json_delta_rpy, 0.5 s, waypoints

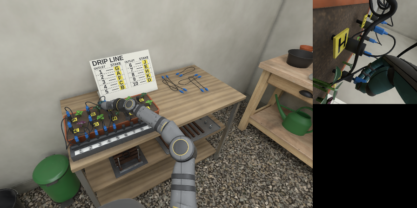R 736 75 979, 92 2 -40, 5 99 16, 8, tips 12 29 104, 18 48 105, 4 50 105. Base. Camera -22 106 1544, 71 -32 -63, -40 -91 0

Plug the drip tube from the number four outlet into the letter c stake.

{"arm": {"position": {"x": -1.1, "y": 0.3, "z": -5.5}, "rotation": {"roll": 0.0, "pitch": 0.1, "yaw": 0.0}, "grip": 0.00, "thumb": {"thumb_x": 3.1, "thumb_y": 24.4, "thumb_z": -10.5}, "index": {"index_x": -1.5, "index_y": -15.0, "index_z": -6.8}, "middle": {"middle_x": 0.2, "middle_y": -8.0, "middle_z": -3.4}}, "base": {"forward": 0.1, "left": 0.0, "turn_left": 0.0}}
